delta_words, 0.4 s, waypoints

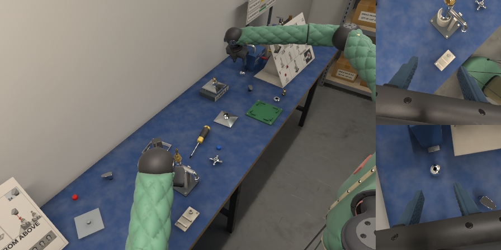R 263 838 1408, 27 90 34, 79 0 -61, 53. L -84 711 508, 3 91 42, 100 0 -7, 70. Base. Camera 965, -2 68 73, 100 3 0

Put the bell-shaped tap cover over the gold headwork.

R right 22 down 78 away 37 tipaway 1 L right 0 tipaway 0 B500500500
